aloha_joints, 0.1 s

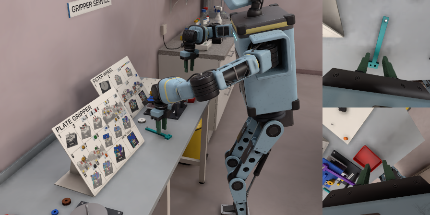R joints 74 61 -66 130 79 -97 112, 346 -267 170, 0 0 -100, -74 -68 0, 35. L joints 90 42 -103 93 -101 70 -157, 471 238 36, 0 0 -100, -51 -86 0, 36. Torso joints 498. Base. Camera 336 1596 828, 9 -89 -44, -100 -9 -1
[1.568, 0.732, -1.792, 1.623, -1.760, 1.220, -2.739, 0.33, 1.299, 1.069, -1.156, 2.260, 1.382, -1.700, 1.959, 0.32, 0.498, 0.000, 0.000, 0.000]

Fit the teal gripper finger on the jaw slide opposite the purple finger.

[1.538, 0.717, -1.801, 1.593, -1.779, 1.191, -2.753, 0.33, 1.299, 1.069, -1.156, 2.260, 1.382, -1.699, 1.958, 0.32, 0.498, 0.000, 0.000, 0.000]
